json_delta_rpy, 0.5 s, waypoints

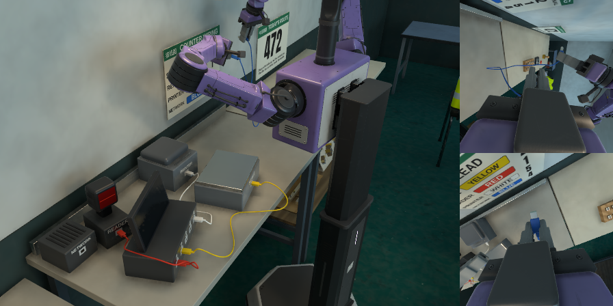R 514 -177 438, 34 -4 -94, -11 -99 0, 16. L 469 -11 421, 36 -83 -42, -8 -47 88, 7. Base. Camera -597 1280 992, 54 -66 -52, -77 -63 1

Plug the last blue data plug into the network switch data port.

{"right": {"position": {"x": -0.1, "y": -0.2, "z": -0.3}, "rotation": {"roll": 0.2, "pitch": 0.3, "yaw": 0.3}, "grip": 0.01}, "left": {"position": {"x": 0.0, "y": 0.1, "z": 0.1}, "grip": 0.00}, "base": {"forward": -5.5, "left": 0.0, "turn_left": -0.7}}
